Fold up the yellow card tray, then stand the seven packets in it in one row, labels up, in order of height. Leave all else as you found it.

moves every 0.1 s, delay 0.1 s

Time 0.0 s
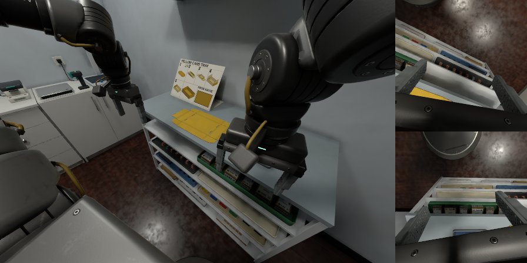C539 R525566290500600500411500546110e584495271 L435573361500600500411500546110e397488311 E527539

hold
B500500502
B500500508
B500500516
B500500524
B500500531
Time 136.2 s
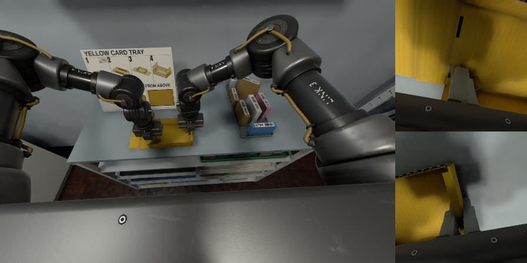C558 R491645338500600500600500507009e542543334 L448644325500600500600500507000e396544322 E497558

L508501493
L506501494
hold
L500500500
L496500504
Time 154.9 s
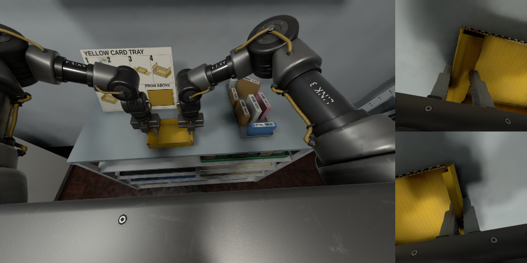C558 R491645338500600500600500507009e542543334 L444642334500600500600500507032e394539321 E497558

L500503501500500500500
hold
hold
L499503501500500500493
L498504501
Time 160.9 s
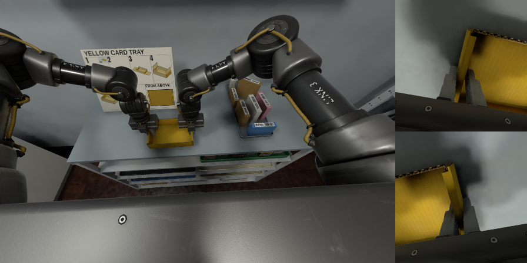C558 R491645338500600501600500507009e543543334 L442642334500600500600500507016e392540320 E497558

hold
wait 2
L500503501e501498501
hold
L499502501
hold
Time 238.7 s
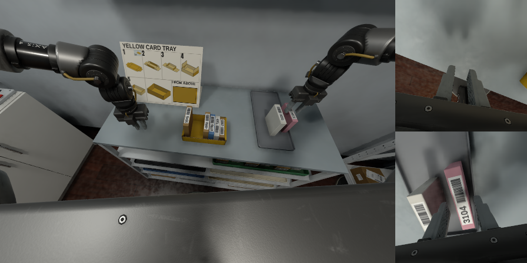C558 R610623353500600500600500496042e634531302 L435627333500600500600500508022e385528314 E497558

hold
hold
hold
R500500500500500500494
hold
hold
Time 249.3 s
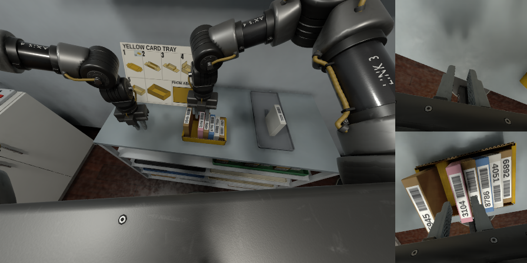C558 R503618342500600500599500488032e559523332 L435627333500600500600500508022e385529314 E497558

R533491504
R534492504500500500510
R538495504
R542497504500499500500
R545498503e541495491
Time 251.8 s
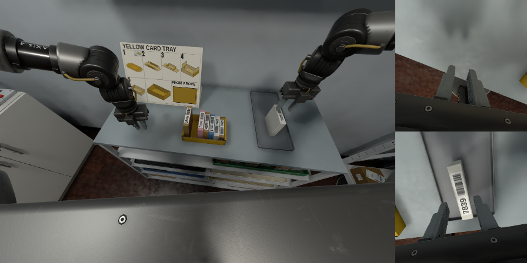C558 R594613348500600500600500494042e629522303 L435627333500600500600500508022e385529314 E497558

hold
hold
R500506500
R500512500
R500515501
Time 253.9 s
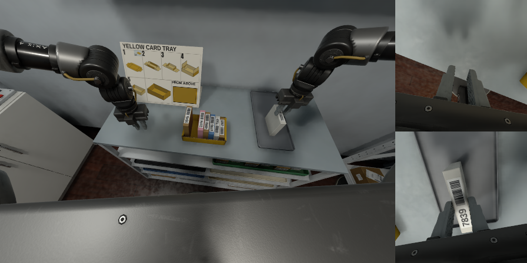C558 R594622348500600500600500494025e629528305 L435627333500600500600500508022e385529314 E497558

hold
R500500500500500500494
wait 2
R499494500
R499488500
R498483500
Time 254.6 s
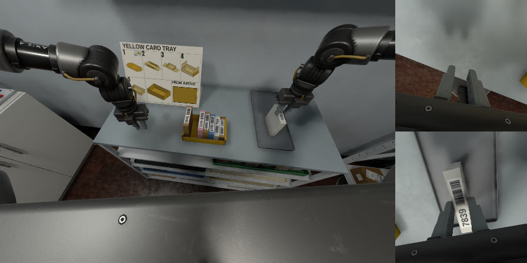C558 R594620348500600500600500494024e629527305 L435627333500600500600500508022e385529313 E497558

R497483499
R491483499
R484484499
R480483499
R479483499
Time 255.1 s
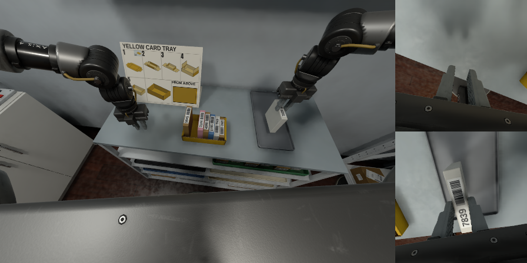C558 R588611348500600500600500494024e627522305 L435627333500600500600500508022e385529314 E497558

R479483499
R479483498
R480483498
R478484498
R474487498500501500500
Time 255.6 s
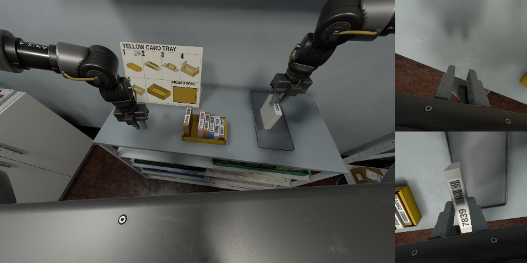C558 R578603347500600500600500494024e621517308 L435627333500600500600500508022e385529314 E497558

R470490497500502500500
R468492496
R467492496500501501500e477485509
R468492497500502501500e474480507
R467491497
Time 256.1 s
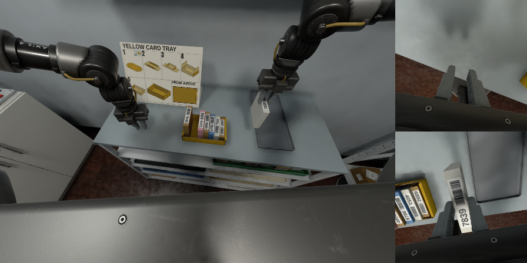C558 R564599346500600500600500492024e613513312 L435627333500600500600500508022e385529313 E497558

R467491497500502500500
R467491497
R468492497500502500500
R467493497
R465495497
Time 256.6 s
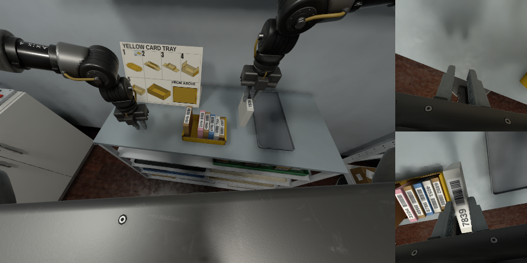C558 R546595344500600500599500488024e598507318 L435627333500600500600500508022e385529314 E497558

R462498497e468495509
R461499497
R460499497
R460499497
R461500498
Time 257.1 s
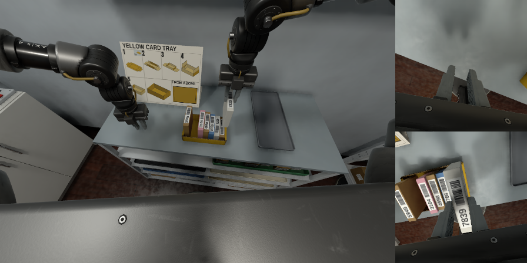C558 R526594343500600500599500488024e581505323 L435627333500600500600500508022e385528313 E497558

R461499498
R461500497
R460499497e463499502
R462499498
R471500499
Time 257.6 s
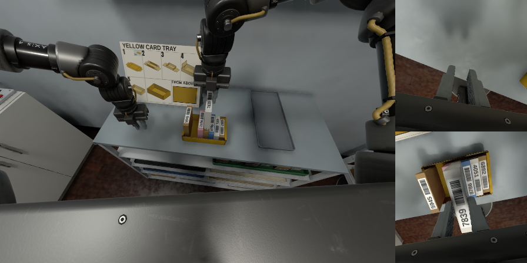C558 R506594342500600500599500488024e562505325 L435627333500600500600500508022e385528313 E497558

R481502500
R487502501
R488502501
R487502500
R487502501
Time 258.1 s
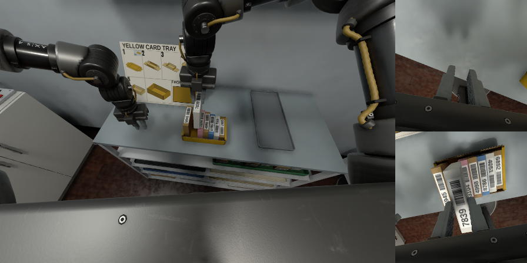C558 R498595342500600500599500488024e554507325 L435627333500600500600500508022e385528313 E497558

R492501500
R497501500
hold
hold
hold
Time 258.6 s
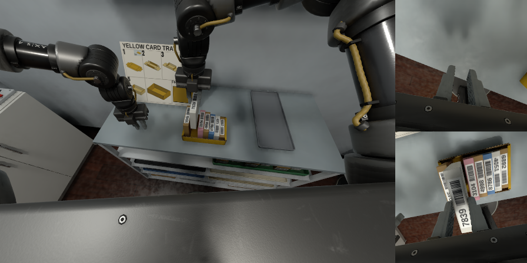C558 R495596343500600500599500488024e552507325 L435627333500600500600500508022e385528313 E497558

R500505500
R501510500
R501514500
R502514500
R501514500
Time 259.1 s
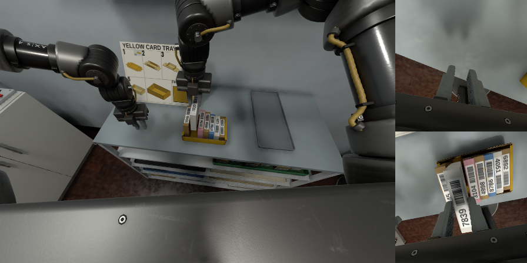C558 R496601343500600500599500488024e552511327 L435627333500600500600500508022e385528313 E497558

R501514500
R500515500
R501516499
R501515500
R501514500e498507503
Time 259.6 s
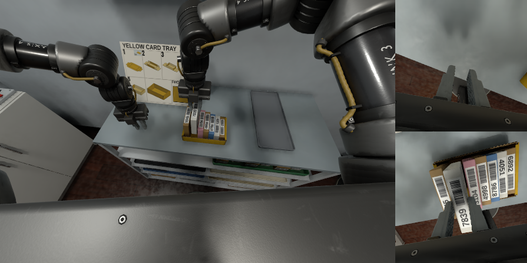C558 R496609343500600500599500488024e552516329 L435627333500600500600500508022e385528313 E497558

R501511500
R501508499
R501506499
R501505499
R501505500
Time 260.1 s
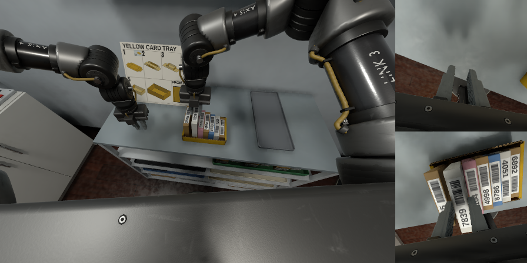C558 R497614343500600500599500488024e552519330 L435627333500600500600500508022e385529314 E497558

R501505500
R501503500
hold
hold
R500501499
R501503499
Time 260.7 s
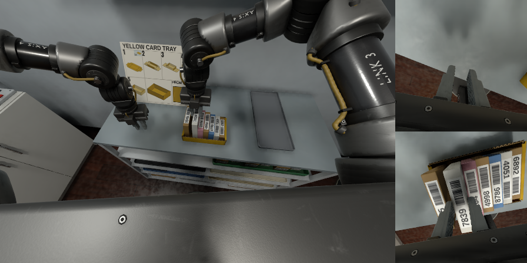C558 R497615343500600500599500488024e552520330 L435627333500600500600500508022e385528314 E497558

R501505499
R501505500
R500505500
R500505500
R500505500
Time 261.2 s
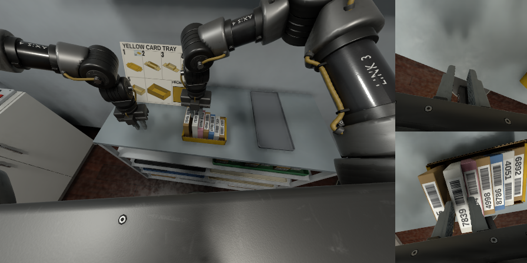C558 R497618343500600500599500488024e552522331 L435627333500600500600500508022e385528314 E497558

R501505500
R501505500
R501505499
R500504499
R500503499
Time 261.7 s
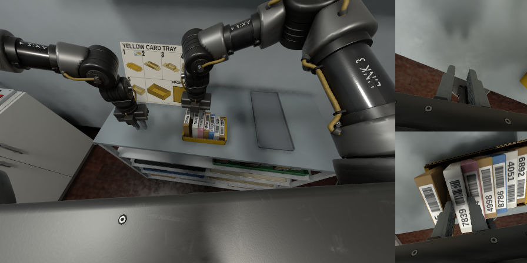C558 R497621343500600500599500488024e552524332 L435627333500600500600500508022e385528314 E497558

R500502500
R501502500
hold
hold
hold
R500500500500500500515
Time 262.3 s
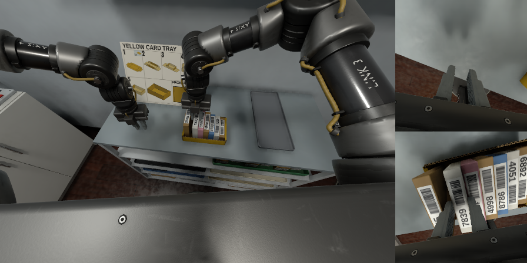C558 R497622343500600500599500488024e552525332 L435627333500600500600500508022e385528314 E497558

R500500500500500500505
hold
hold
R500498500500500500494
R500495499
R500492499
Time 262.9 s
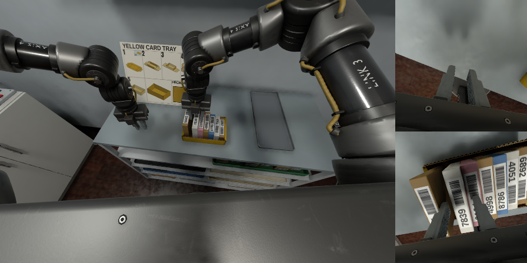C558 R497621343500600500599500488039e552524332 L435627333500600500600500508022e385528314 E497558

R500491500
R500490500500500500496
R500490500
R500489500
R500489500
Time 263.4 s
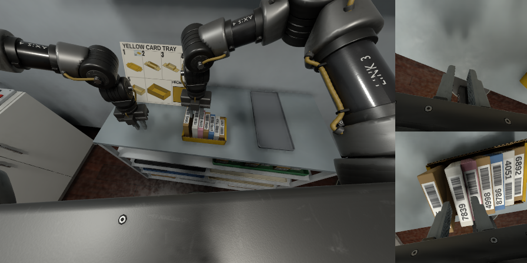C558 R497617343500600500599500488029e552522331 L435627333500600500600500508022e385528314 E497558

R500489500
R501488500
R501490500
hold
hold
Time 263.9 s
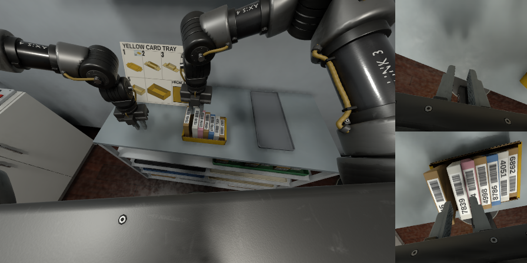C558 R497611343500600500599500488029e553518330 L435627333500600500600500508022e385528314 E497558

hold
R504494497 L500500500500500500540
R509487495e509487496 L500500500500500500540
R513483494 L500499500500500500540
R515484493500500500540 L501499499500500500540
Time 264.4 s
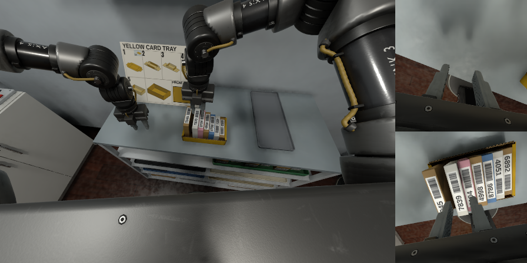C558 R500608341500600500599500488029e556514329 L435627333500600500600500508054e385529314 E497558

R522489491500500500540 L500500499500500500540
R531494489500500500540 L500500500500500500540
R537497487499500500540 L500500500500500500527
R539497486499500500540
R538496486500500499540
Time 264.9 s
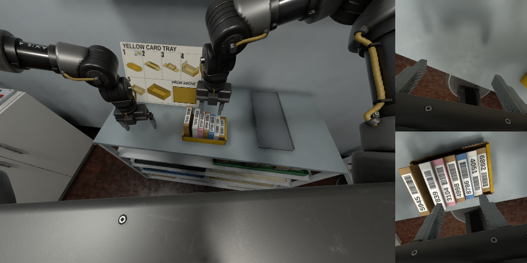C558 R514604336499600500599501488066e568511327 L435627333501600500600499508110e385529313 E497558

R537496487500500499537e535493491
R537496487 L500500500
R537496486
R538496486
R538497486
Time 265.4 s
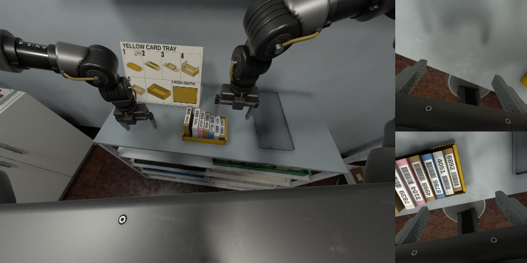C558 R534602329500600500599500488110e591509322 L435627333501600500600499508110e385528314 E497558

R538497486
R536497487e535498482
R523498492
R509499497
hold
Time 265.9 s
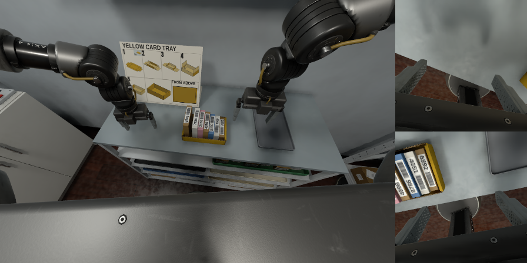C558 R548600324500600500599500488110e604508316 L435626333500600500600500508110e385528314 E497558

hold
hold
hold
R501500499
L501498499
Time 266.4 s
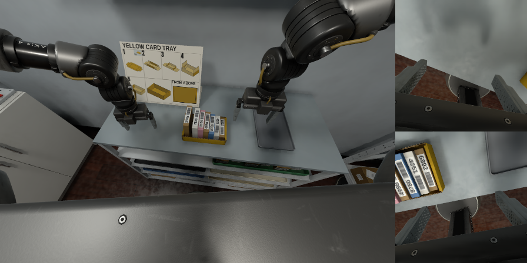C558 R548600324500600500599500488110e604508315 L435626333500600500600500508110e385528314 E497558

R501500500
hold
hold
hold
hold
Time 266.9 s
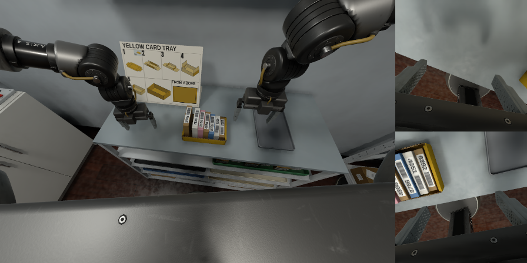C558 R548601324500600500599500488110e605508315 L436626333501600500600500508110e385528313 E497558

hold
hold
hold
hold
hold
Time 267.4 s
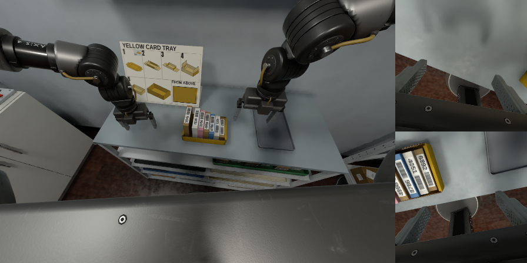C558 R548600324500600500599500488110e605508315 L436626333501600500600499508110e385528313 E497558

done
